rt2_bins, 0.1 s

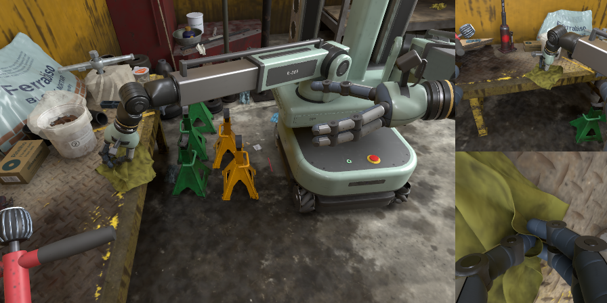R 319 -862 469, -4 -49 -87, -8 -87 50, 0, tips 0 -4 146, 12 4 147, -12 6 148. L 540 -370 759, -27 -95 -18, -96 28 0, 126, tips 0 75 145, 12 -74 147, -12 -74 147. Camera 916 -546 1024, -73 3 -68, 8 100 -4

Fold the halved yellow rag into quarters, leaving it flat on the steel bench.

0 128 128 128 128 128 128 255 128 128 128 128 128 128 128 128 128 128 128 128 128 128 128 0 128 128 128 128 128 128 128 128 128
